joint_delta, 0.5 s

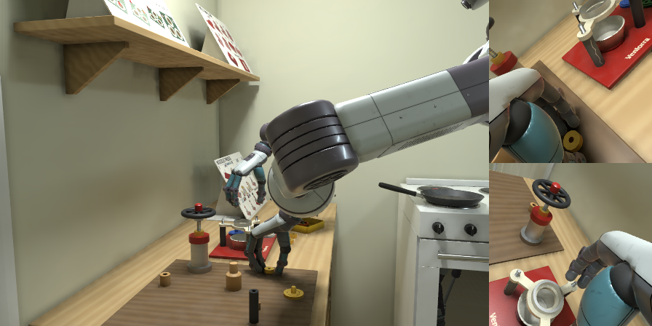R joints 83 47 -73 93 77 -53 -5, 772 -167 169, 0 0 -100, 68 73 -1, 74, tips 21 11 154, 33 105 155, 9 105 154. L joints 89 38 -106 113 26 -65 88, 625 42 29, 0 0 -100, -99 13 0, 36, tips 22 -30 153, 34 -87 155, 9 -86 155. Torso joints 523. Base. Camera 281 1089 457, 37 -92 -12, -93 -37 -1

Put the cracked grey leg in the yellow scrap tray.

R497491498497491502507501t500500500i500500500m501500500 L511506509513516490491500t500501500i500500500 B500500500
